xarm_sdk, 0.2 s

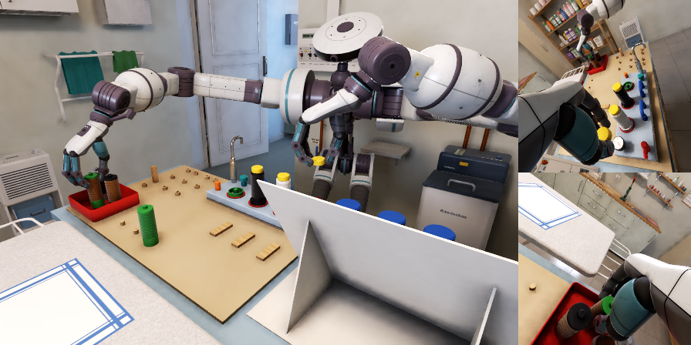R 834 -605 107, 0 0 -100, 95 -30 0, 28, tips 22 32 153, 30 80 154, 6 82 155. L 717 43 214, 0 0 -100, -20 98 0, 23, tips 21 -37 153, 30 -80 154, 5 -81 154. Base. Camera 1444 192 479, -85 -36 -38, -38 92 -2
right.set_servo_cartesian([834.2, -604.5, 107.3, -180.0, 0.3, 72.6])
right.set_gripper_position(201)
right.move_thumb(21.9, 32.5, 152.8)
right.move_index(30.4, 80.2, 154.1)
right.move_middle(5.9, 81.8, 154.8)
left.set_servo_cartesian([717.1, 43.3, 213.9, -180.0, -0.3, -168.2])
left.set_gripper_position(163)
left.move_thumb(21.2, -37.3, 153.2)
left.move_index(30.1, -80.1, 154.3)
left.move_middle(5.2, -81.0, 153.9)
base.move(0.0, 0.0, 0.0)

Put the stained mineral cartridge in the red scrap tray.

right.set_servo_cartesian([834.3, -604.4, 99.3, -180.1, -0.2, 72.6])
right.set_gripper_position(96)
right.move_thumb(21.9, 55.5, 145.8)
right.move_index(29.6, 67.7, 150.3)
right.move_middle(6.9, 69.8, 149.8)
left.set_servo_cartesian([717.0, 43.4, 214.1, -179.9, -0.3, -168.2])
left.set_gripper_position(57)
left.move_thumb(21.4, -47.6, 150.8)
left.move_index(29.5, -74.0, 152.2)
left.move_middle(5.8, -77.2, 153.0)
